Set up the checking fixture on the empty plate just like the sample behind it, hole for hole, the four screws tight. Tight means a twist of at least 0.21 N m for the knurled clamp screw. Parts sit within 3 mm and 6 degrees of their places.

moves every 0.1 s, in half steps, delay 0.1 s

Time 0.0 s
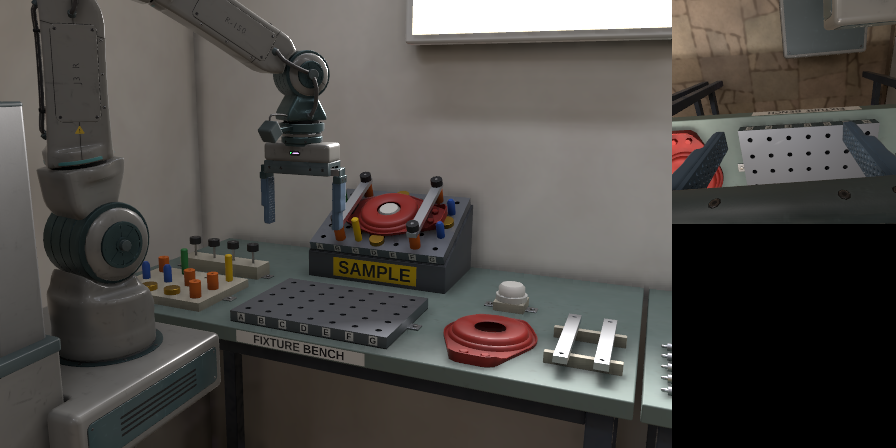C512 R488556507501600500409500541110e416460473

hold
B500500497
B500500491
B499500480
B499500469
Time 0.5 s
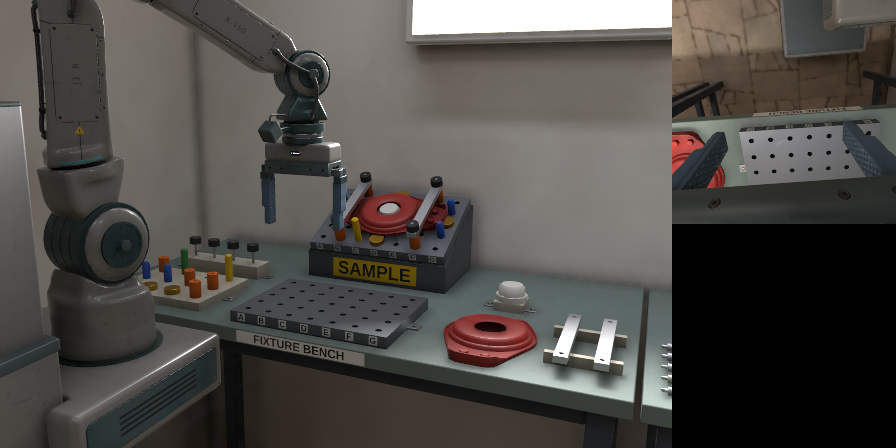C512 R489556505501600500410500543110e416460473

B499500458
R502500499 B498500450
B498500442
B498500435
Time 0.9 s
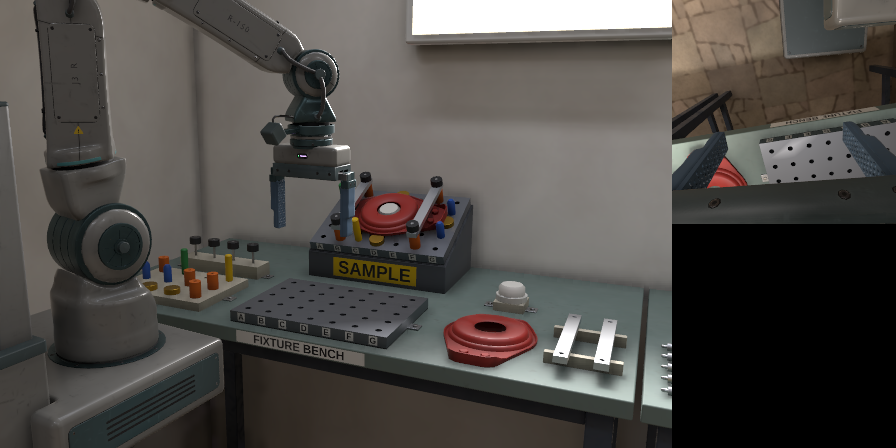C512 R494556491501600500418500557110e416460471

B498500428
R500500500 B497500422
B497500418
B497500415
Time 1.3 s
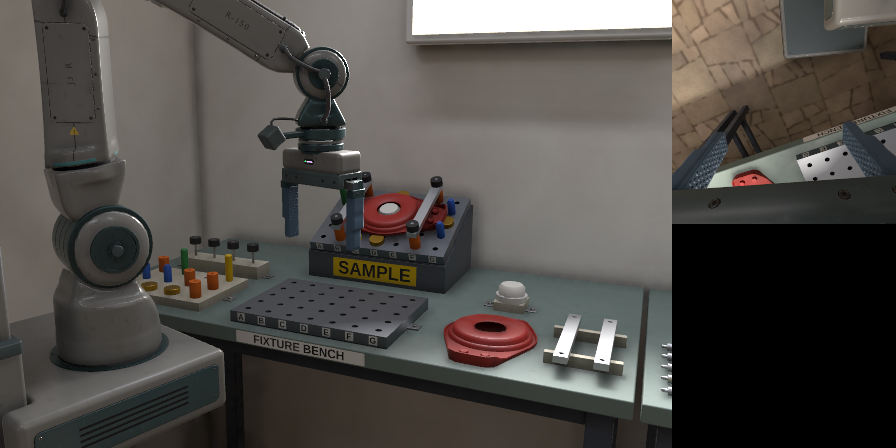C512 R497556474501600500430500571110e417460468

B497500413
B497500412
B497500413
B497500415
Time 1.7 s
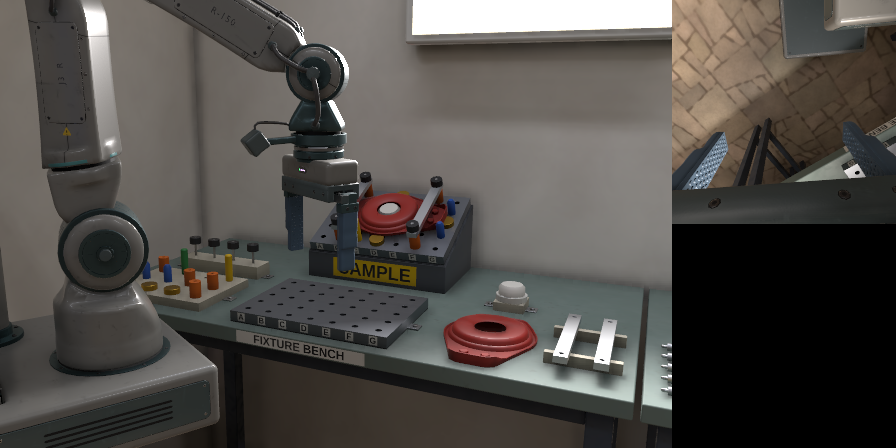C512 R495556451501600500449500586110e416460466

B497500418
B498500422
B498500428
B498500435
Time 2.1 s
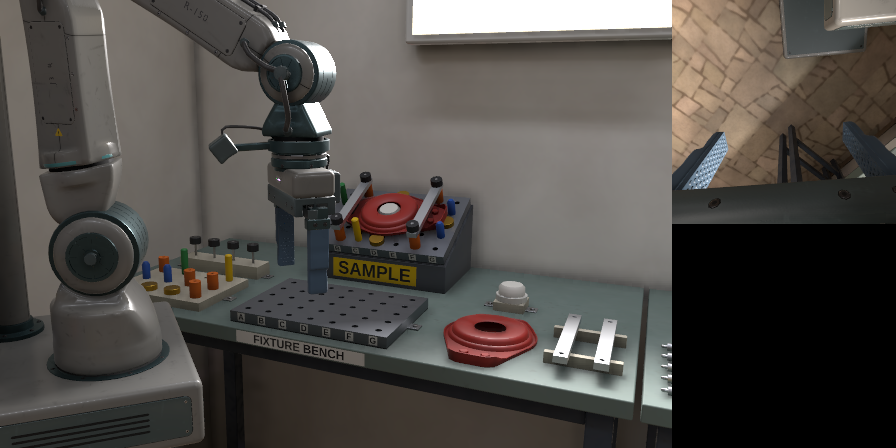C512 R489556432501600500470500595110e415460463

B498500443
B498500452
B498500461
B499500470
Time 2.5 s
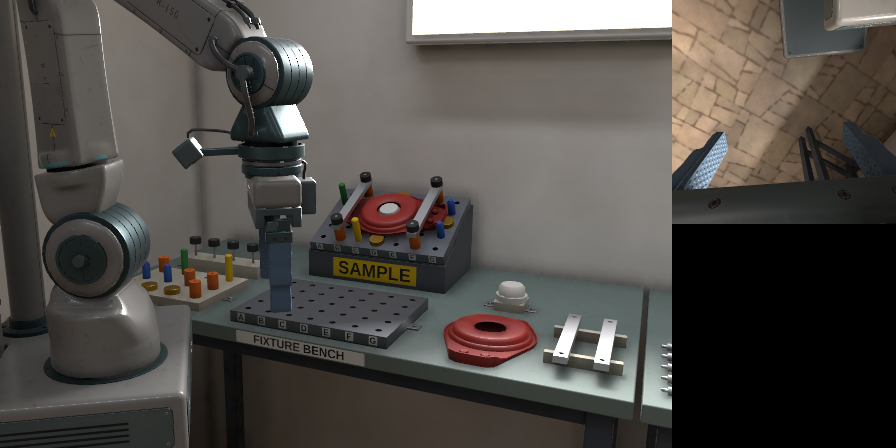C512 R483556420501600500483500599110e414460462

B499500480
R501500502
R501500502 B504500506
B512500523
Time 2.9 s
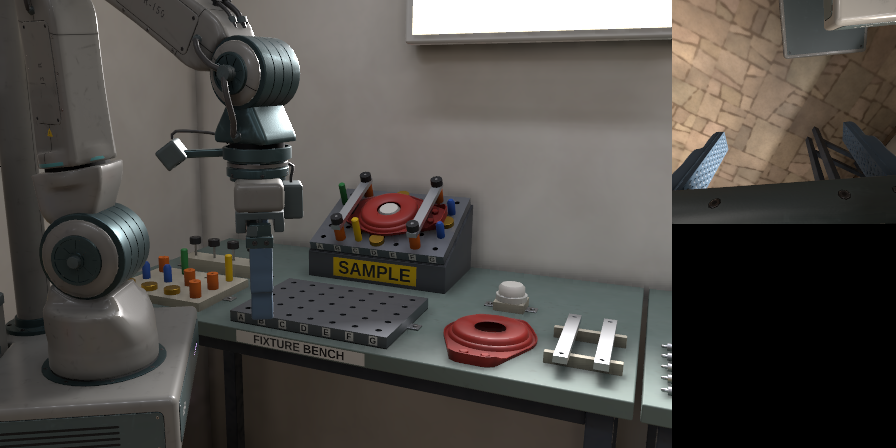C512 R482556418501600500486500599110e414460461

R504500502 B522501542
B529502559
R502500503 B535502569
B537503571
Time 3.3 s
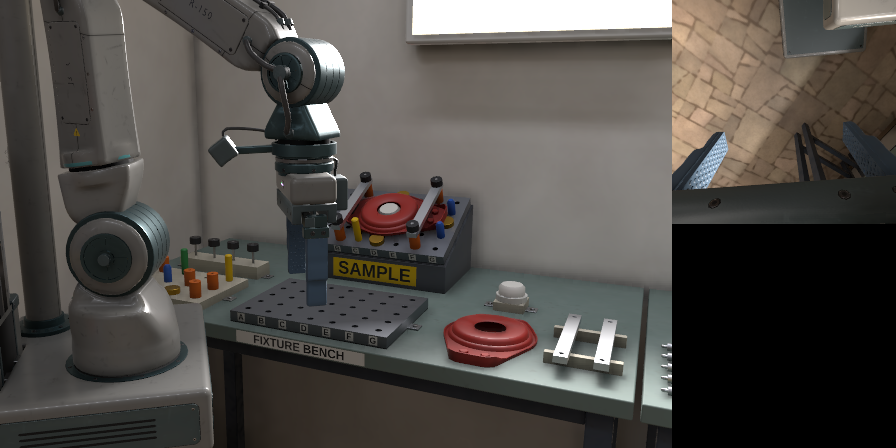C512 R501556434501600500470500596110e425460465

B535502567
B530502559
B523501543
B514501526
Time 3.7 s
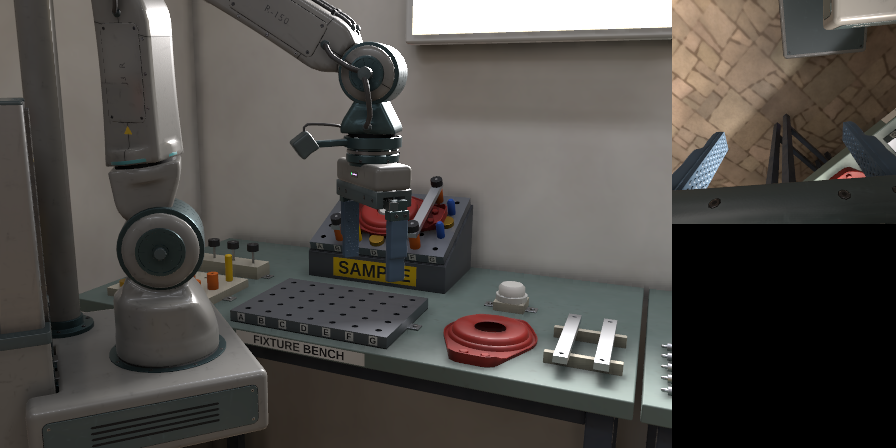C512 R515556450500600500457500590110e437460471

R499500498
R496500495
hold
hold
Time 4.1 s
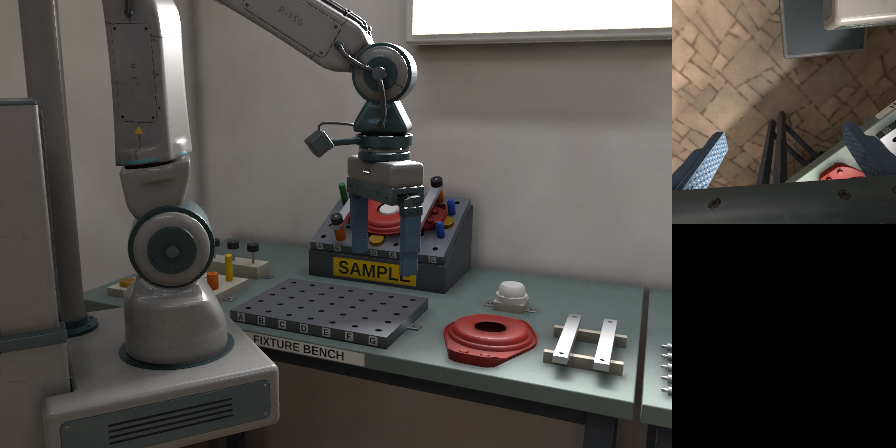C512 R516557452501600500456500590110e438460471

hold
hold
R492494509500498500500
R484488522500496500500
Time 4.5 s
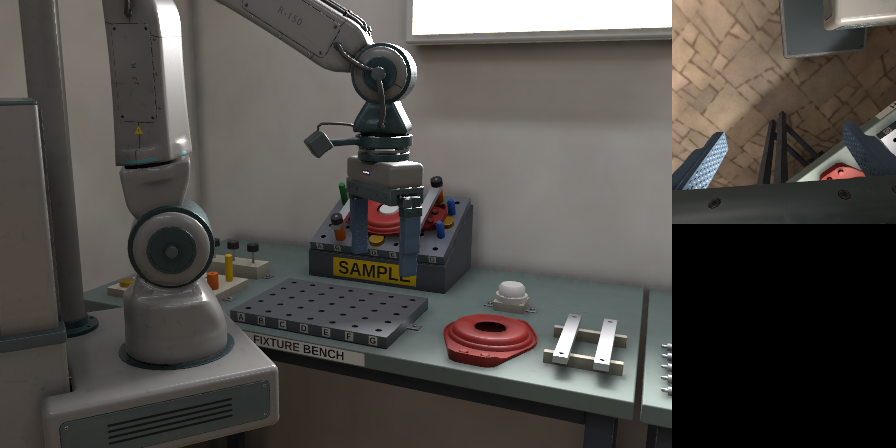C512 R515556453501600500455500589110e438460471

R465484543500494500500
R449486562500492500500
R435490577500490500500
R433492581500488500500
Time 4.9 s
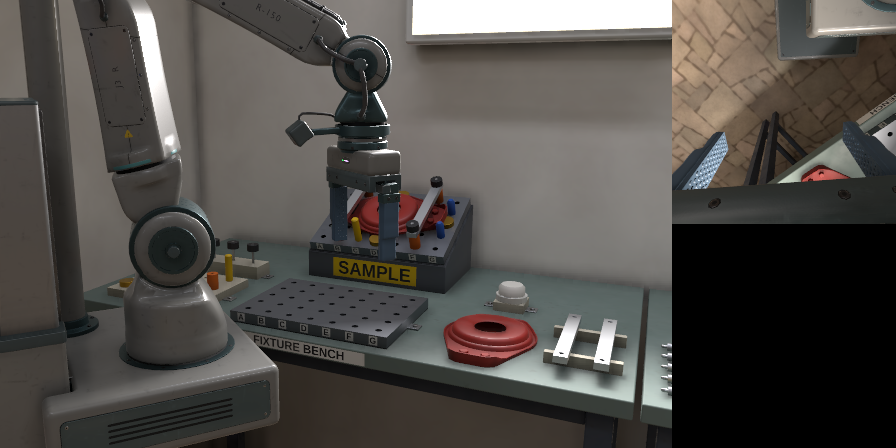C512 R506553464501600500451501587110e424462468

R456496555e452514471
R482498523e485508466
Re503506463
Re506506464
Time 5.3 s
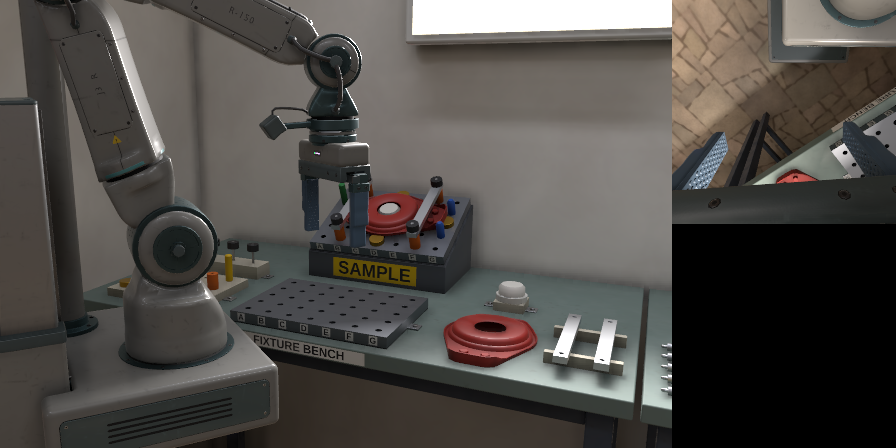C512 R501553471501600500447501585110e418464462

R500500500e506508461
Re506508458
Re506510458
R486500515500496500460e498512460
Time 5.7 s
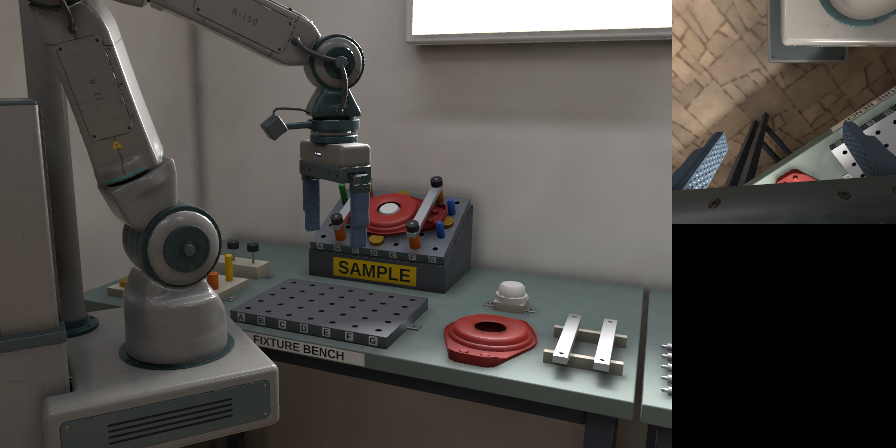C512 R501553471501600500448500585110e419466454

R458498551500492500460e480516463
R435496580500488500460e469520468
R424496593500488500474e471518474
R425498594500488500500e483514477
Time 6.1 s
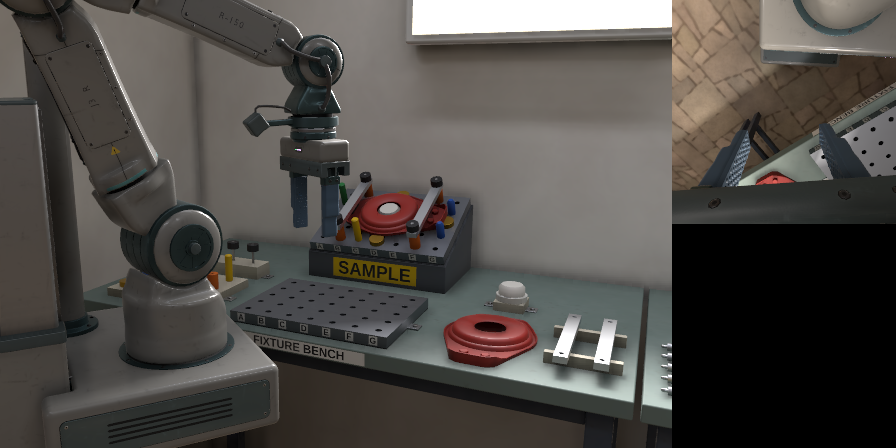C512 R490552485501600500442501581048e413470447

R427498593501488502500e501510474
R425500594501486502500e513504481
R425500594501486502500
R425500594501486502500
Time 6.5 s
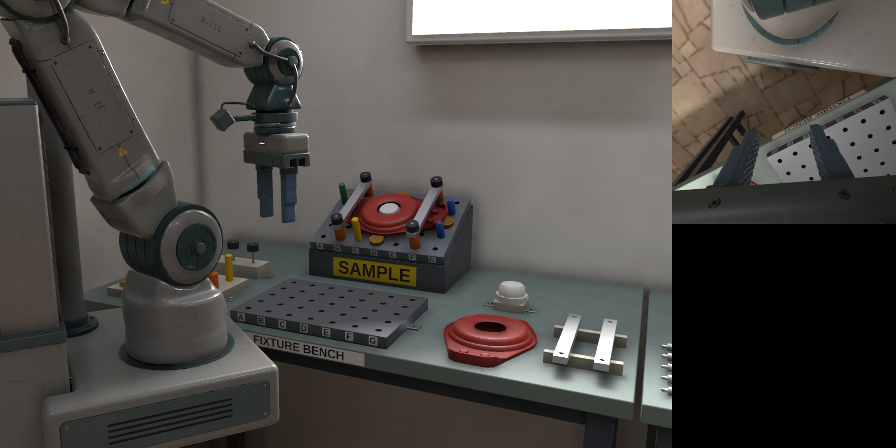C512 R473552506501600499434501575048e415470444

R425500594501488502500e537486510
R425500594501488502500
R424500596501486502500
R425500597501486502500
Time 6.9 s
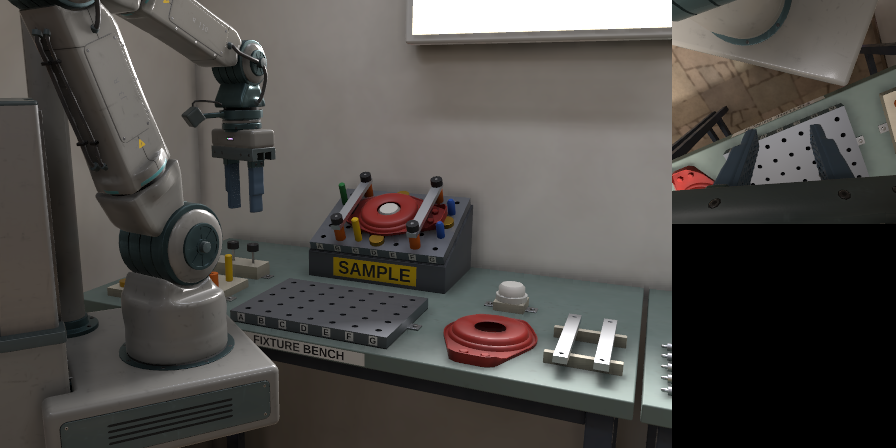C512 R458552526501600499427502568048e422467448

R425500597501486502500
R425502594502486503500
R424504596502488503500
R424510596501488502500
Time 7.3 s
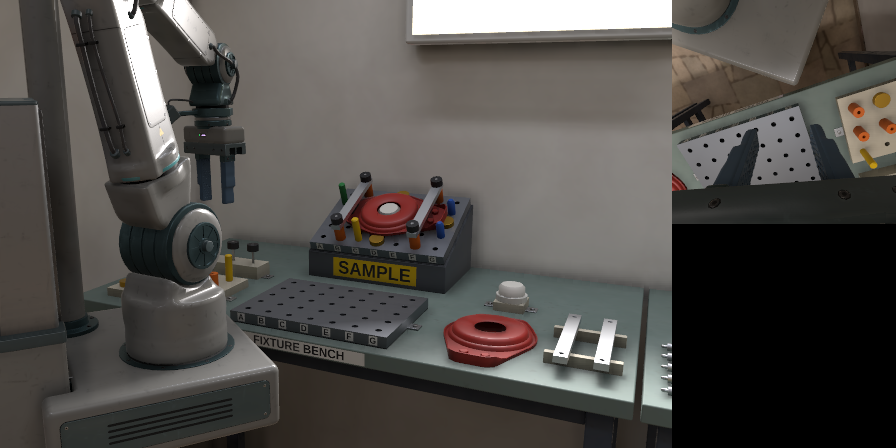C512 R442553545501600499421501562048e430462462

R427518596503486500500
R430530594501486502500
R432544590501488502500
R437560583501488502500
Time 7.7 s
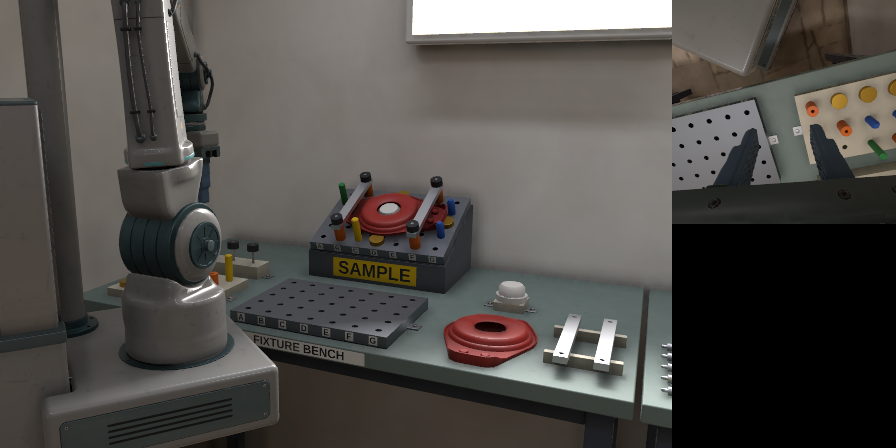C512 R430558561501600499417501555048e439460483

R443576574501488502500
R451588561502488503500
R461602551502490503500
R470608540503492500500
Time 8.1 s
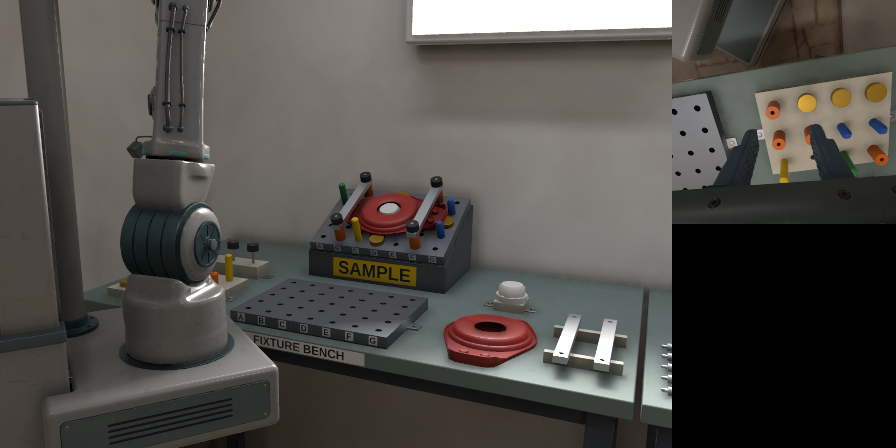C512 R420575574500600499413501548048e447465507

R478612528503492500500
R486604518501492502500
R494590509501494502500
R498570504
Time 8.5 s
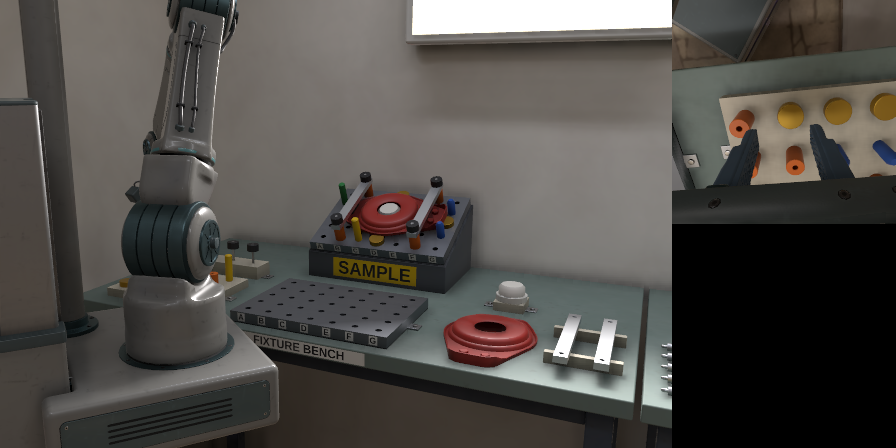C512 R417596578500600500410500544048e448474526

R498550501
R500530500500498500500
hold
hold
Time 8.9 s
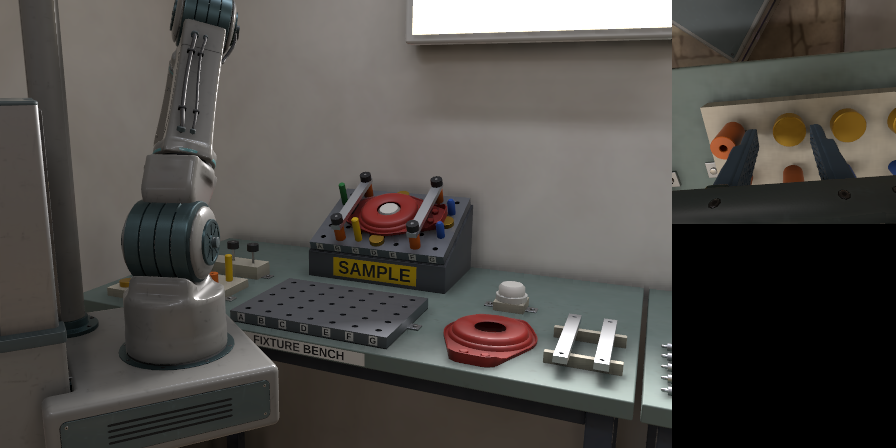C512 R417604578500600500410500543048e448477531

hold
R495510504501500502500
R492520506503502500500
R494524505
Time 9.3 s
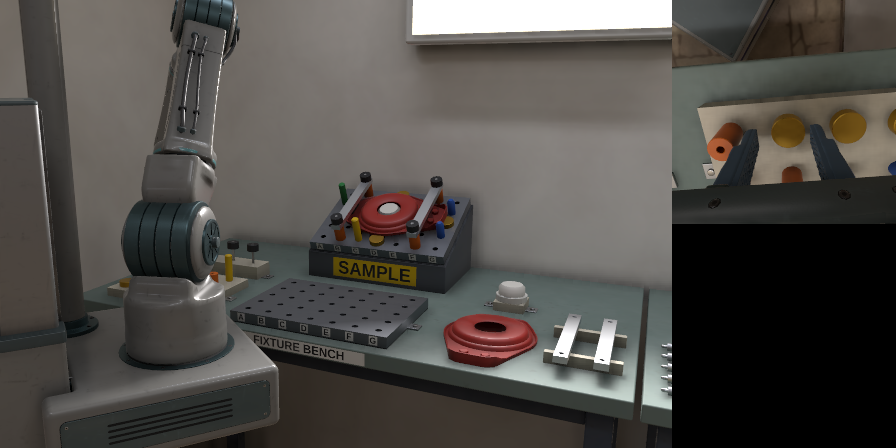C512 R416605579500600501410500543048e447478532

R497518502
R500510500
hold
hold
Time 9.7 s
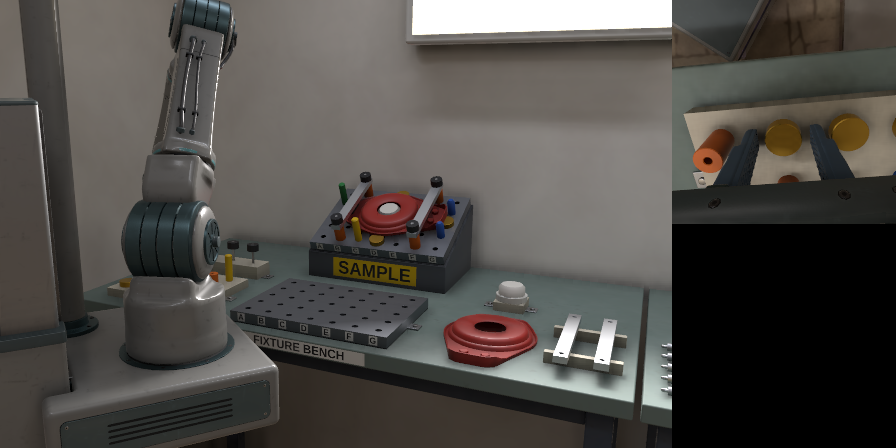C512 R415608579500600501410500544048e446479534

R500500500501500502460
R500500500501500502460
R500500500500500500460
R499500498500500500490
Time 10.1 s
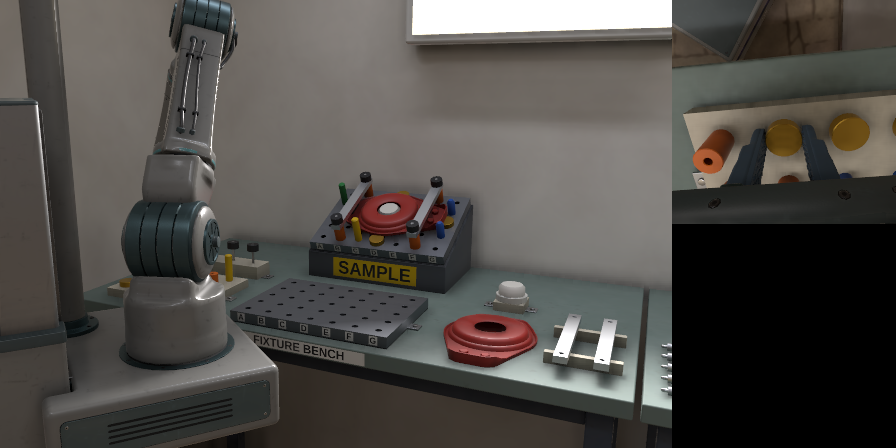C512 R415608579500600501410499544033e446479534

R500498500500500500490
R500492500500500500490
R500482500
R500468500
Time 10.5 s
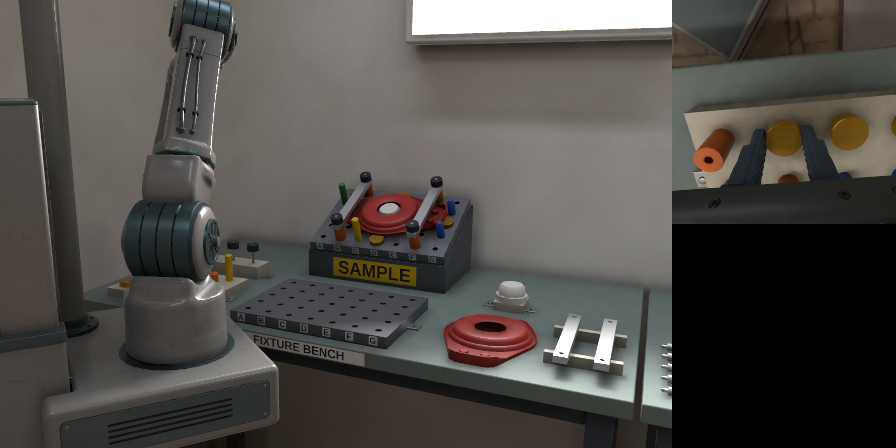C512 R415607579500600501410499544033e446478533

R502458499
R509448496
R525442494
R552444487
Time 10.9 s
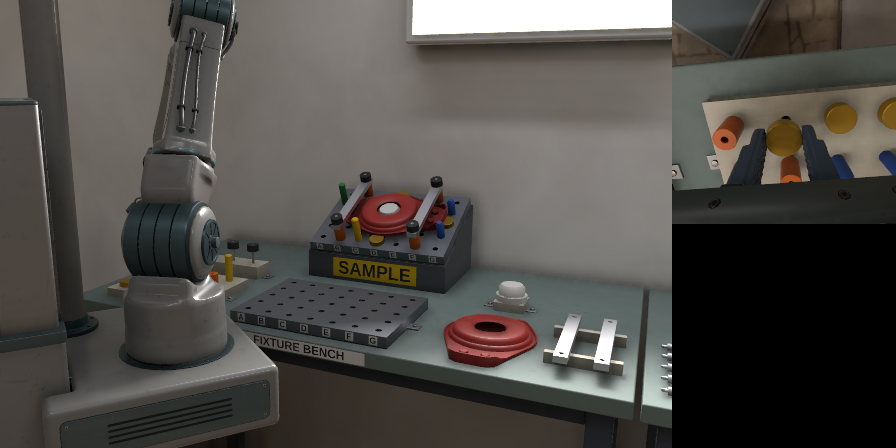C512 R419595578500600502410499544033e448473525

R580452481
R600466474
R607476474
R609486472
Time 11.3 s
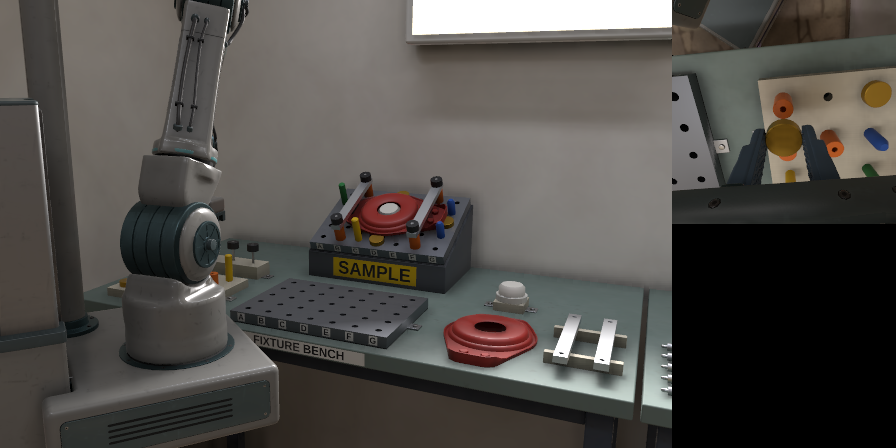C512 R439589573499600502410499544033e454468513

R609494472
R610498471
R609498470
R608498468
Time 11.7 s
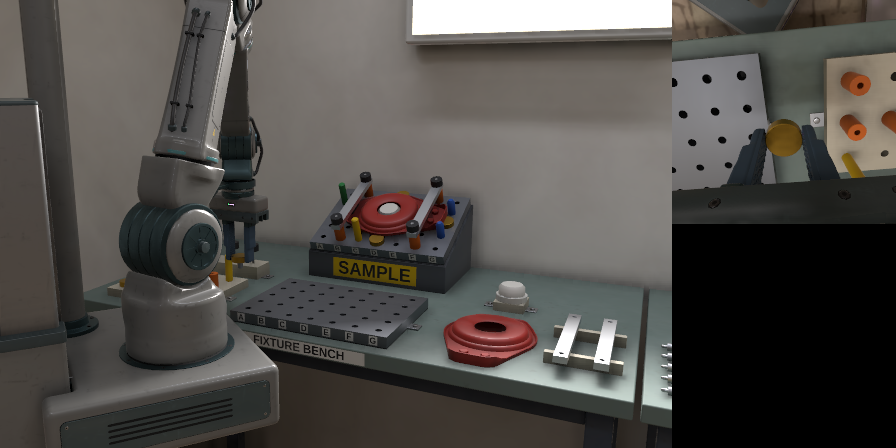C512 R459588568500600502410499544033e459466505

R610500467
R610500467
R610500467
R607502466
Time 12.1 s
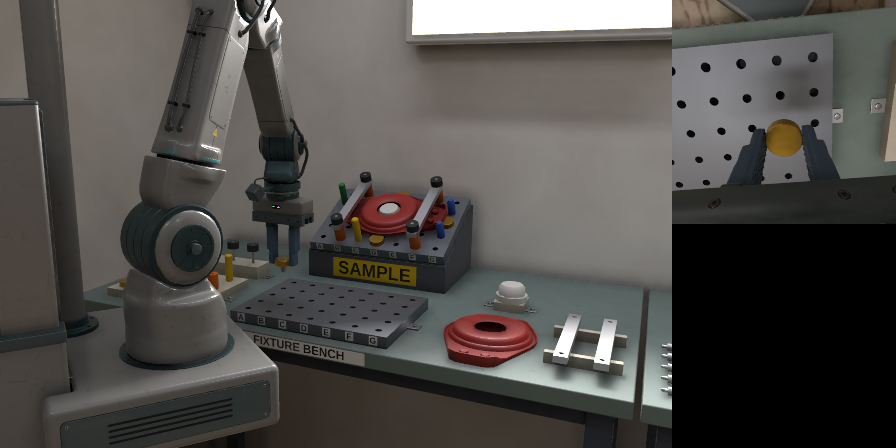C512 R484588560500600502410499544033e465466501

R606504465
R607508464
R606508462
R606512462
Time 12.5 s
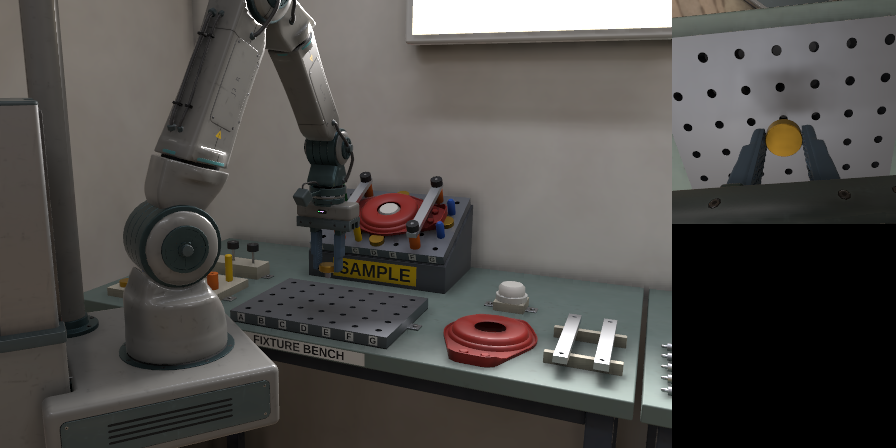C512 R506590552500600502410499544033e473468498

R604516463
R600526464
R590532467
R569538472
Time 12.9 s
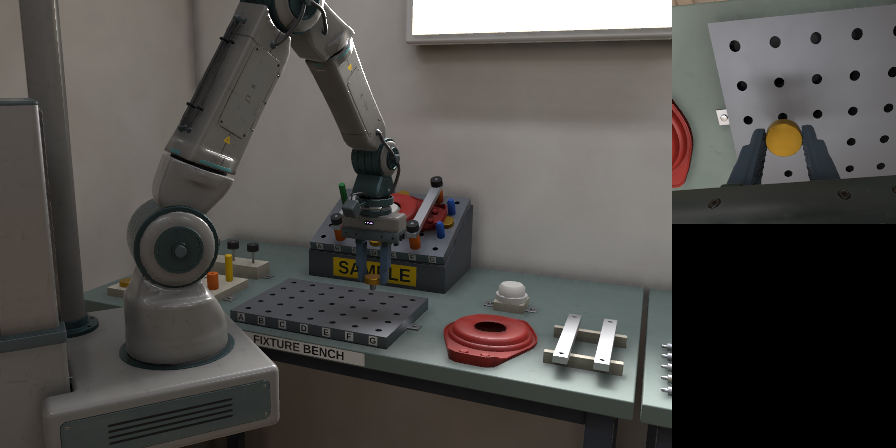C512 R523595546500600501410499544033e485472497

R546540481
R524536492
R509526498
R500514500
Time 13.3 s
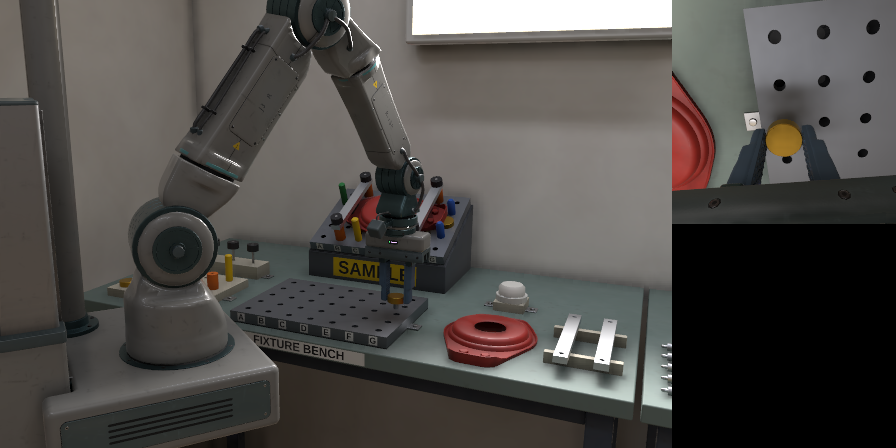C512 R530602543500600501410500544033e492477499

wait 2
R500498500
hold
R501500502498500501500
R501504502
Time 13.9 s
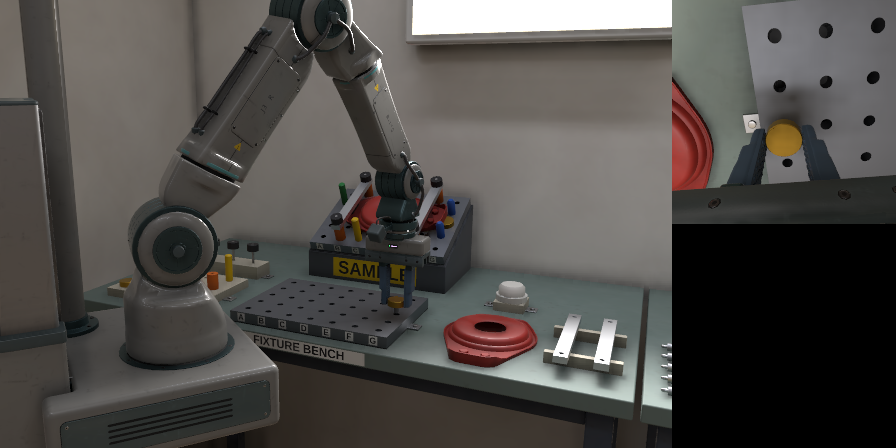C512 R530603543500600501410500544033e492477499

R501506502
R500506500
R500506500
R500508500
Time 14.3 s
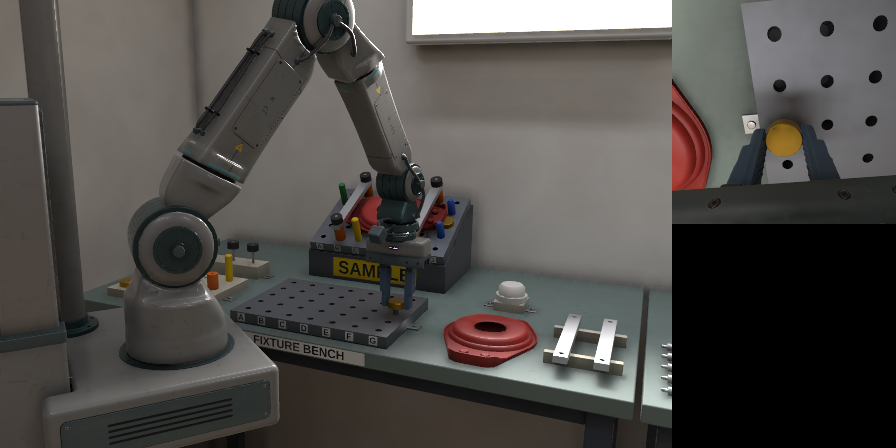C512 R530604544500600501410500544033e493478500

hold
hold
hold
R500504500
R500510500
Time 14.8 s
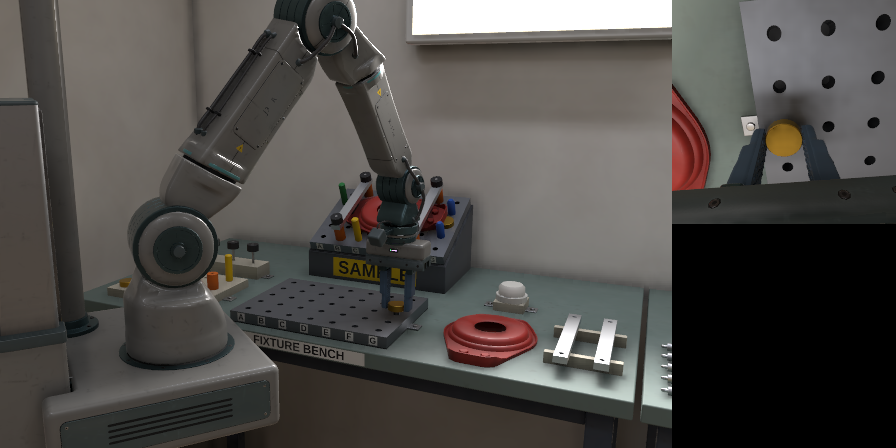C512 R530605544500600501410500544033e494478500

R500512500
R500510500
hold
R500502500500500500512
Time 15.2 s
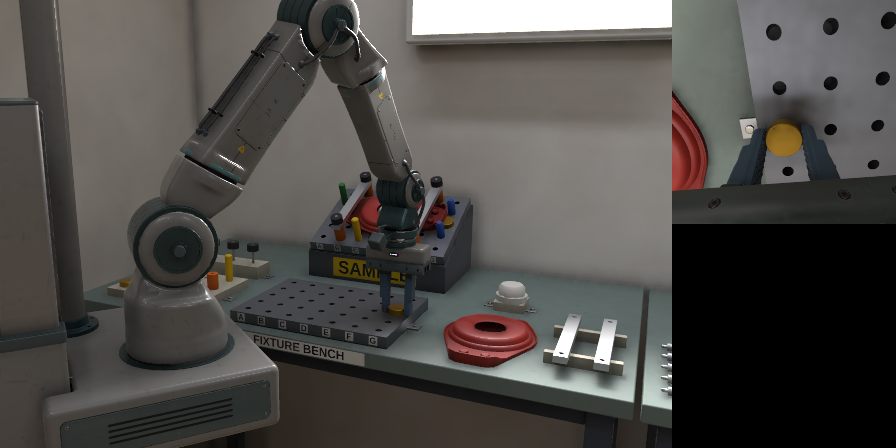C512 R530607544500600501410500544033e495479501

R500502500
hold
hold
R499498498
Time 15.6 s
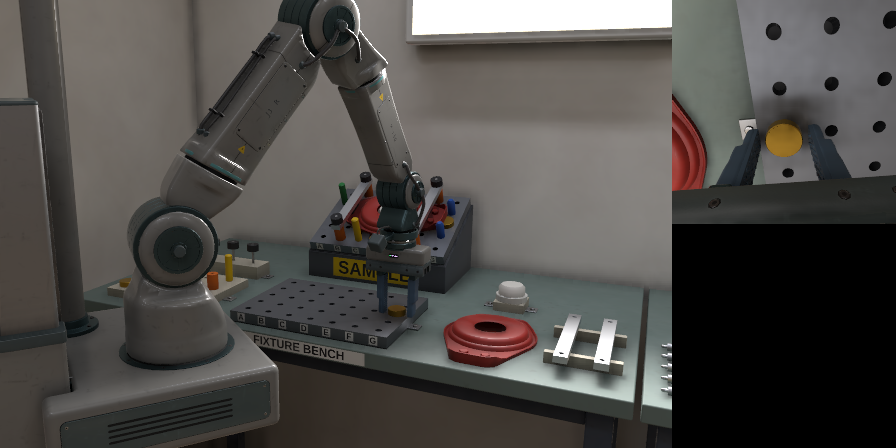C512 R530607544500600501410500544045e495479501

R499494498
R500488500
R500478500
R498470501
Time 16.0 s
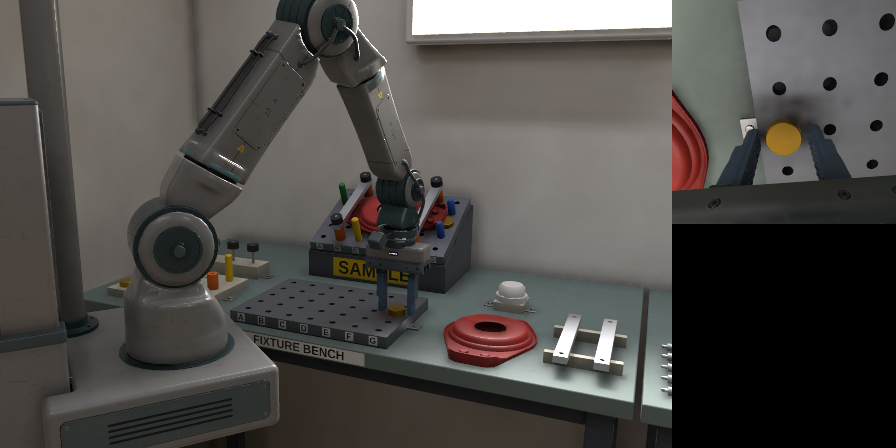C512 R530604544500600501410500544045e494478500

R485466503
R467468509
R438470521
R416476527500500500503
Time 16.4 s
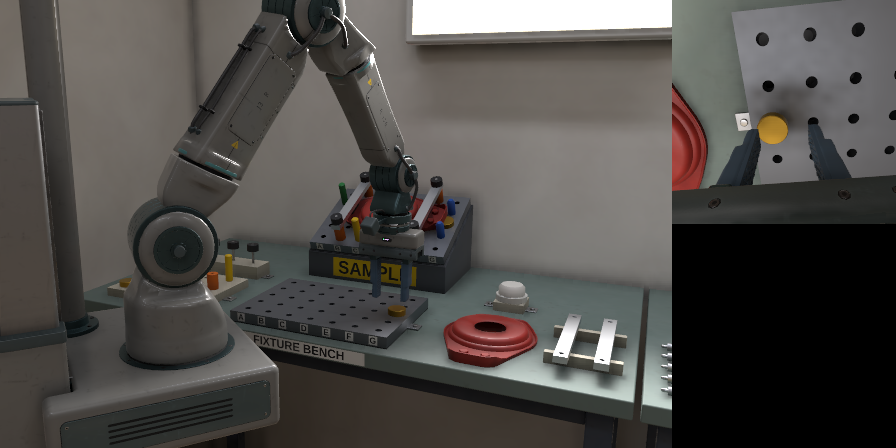C512 R523598546500600501410500544045e487474499

R399482532
R395488532
R393490534
R393492534
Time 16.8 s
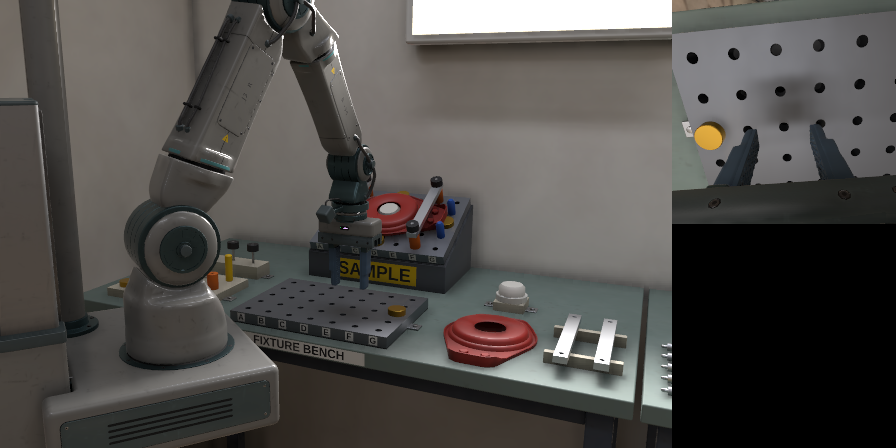C512 R502595553500600501410500544048e476469501

R393496534
R393498534
R392498535
R392496535
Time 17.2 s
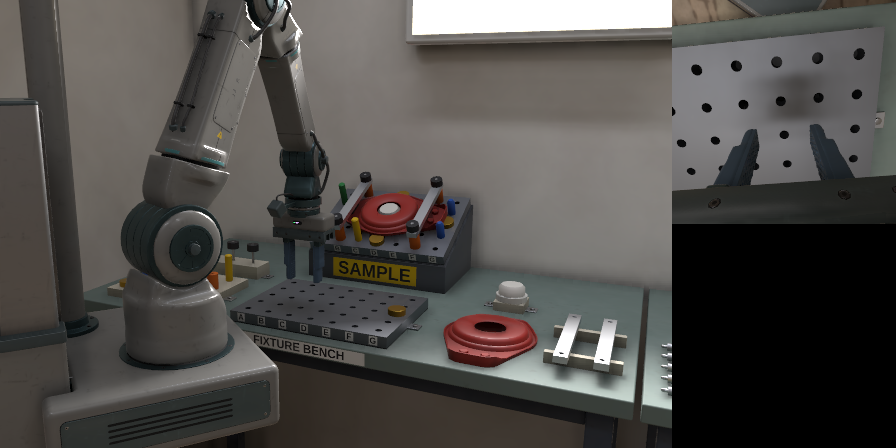C512 R480595560500600501410500544048e467468505

R393498534
R394500535
R394500535
R392500535
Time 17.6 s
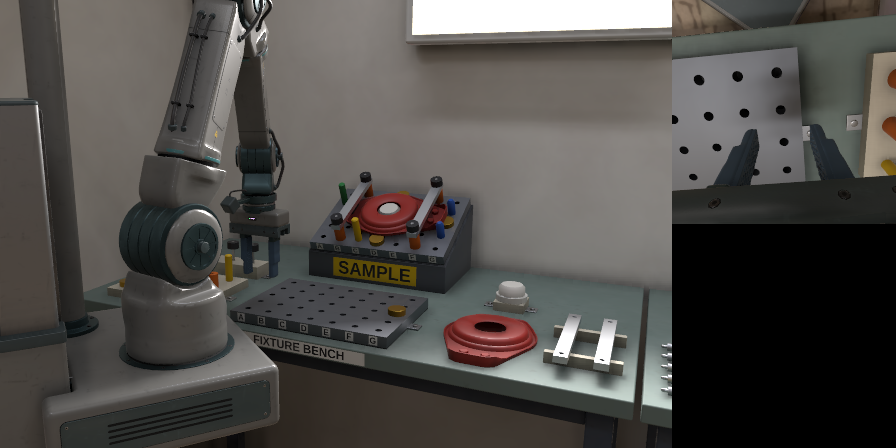C512 R458594567500600501410500544048e460468510

R393500534
R393500534
R393502534
R393502536
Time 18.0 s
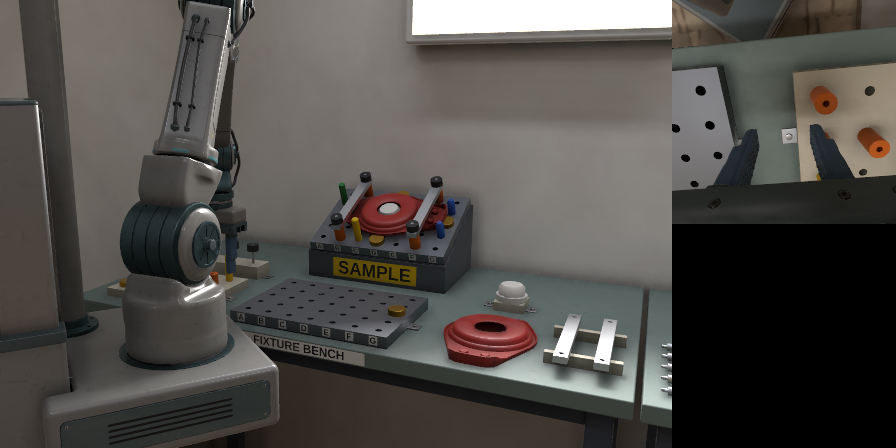C512 R436595574500600501410500544048e453470518

R393506536
R394508535
R398512533
R405518530
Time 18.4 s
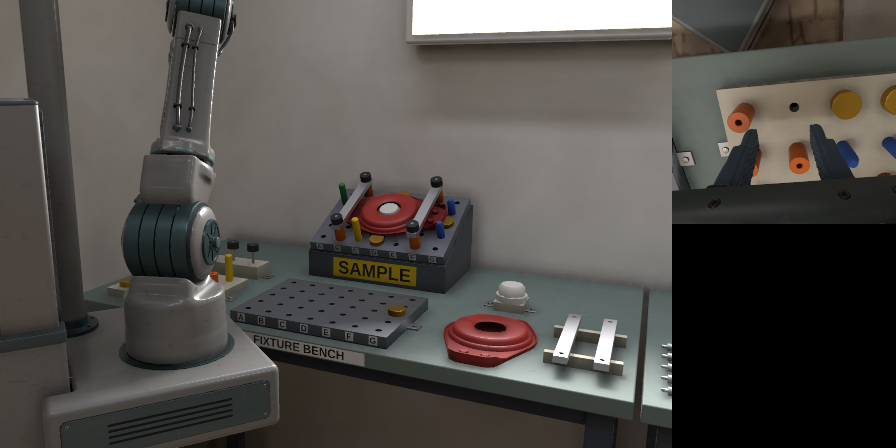C512 R412597582500600500410500544048e445474527

R423526524e469530545
R444530519e475528541
R470528510e484522529
R488522504
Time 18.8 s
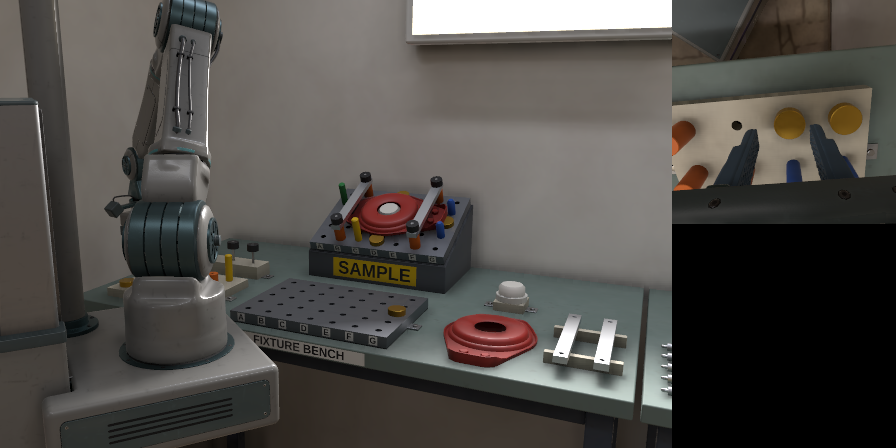C512 R402602585500600500410500544048e439480535

R497514500
hold
hold
hold
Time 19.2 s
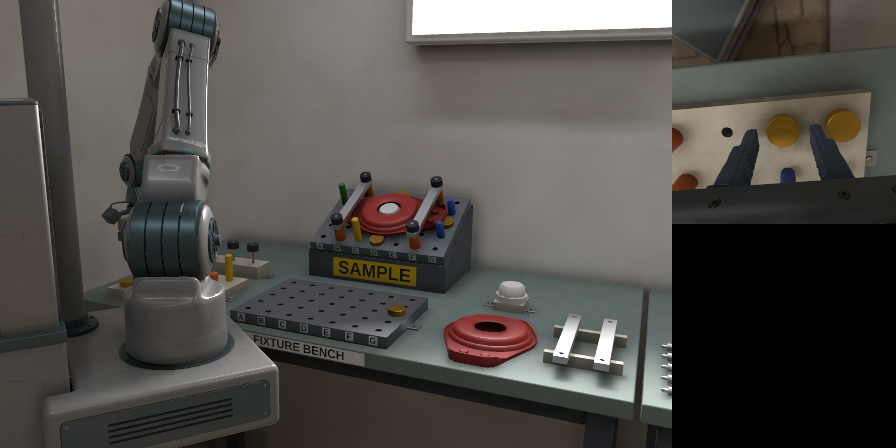C512 R402604585499600501410499544048e439481536

R502508499
R502518499500498500500
R502522499
R500516500
R500508500
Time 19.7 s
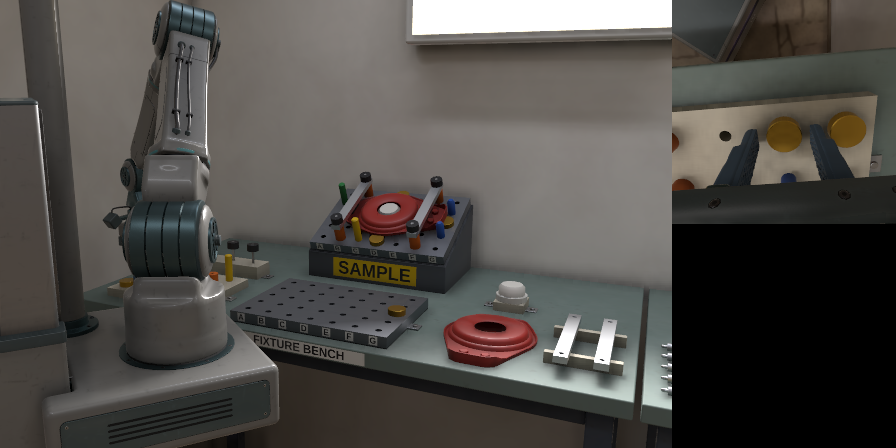C512 R402607585499600501410499543048e438482538

R500504500
hold
hold
R500500500500500500460
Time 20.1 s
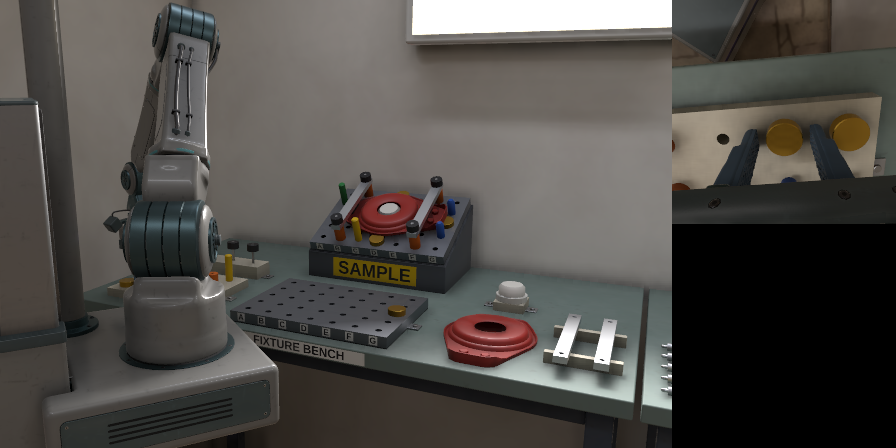C512 R402608585499600501410499543048e438483539

R500500500500500500460
R500500500500500500463
hold
R500498500
R500492500
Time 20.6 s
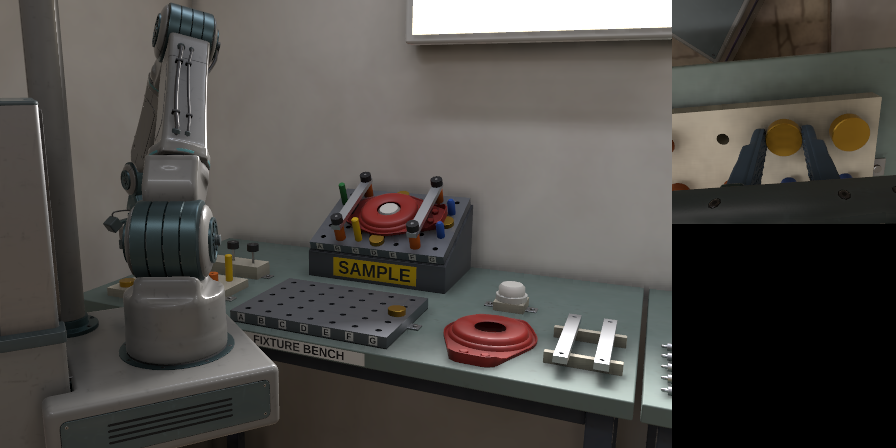C512 R402608585499600501410499543033e438483539

R500482500
R500468500
R503458498
R518452497
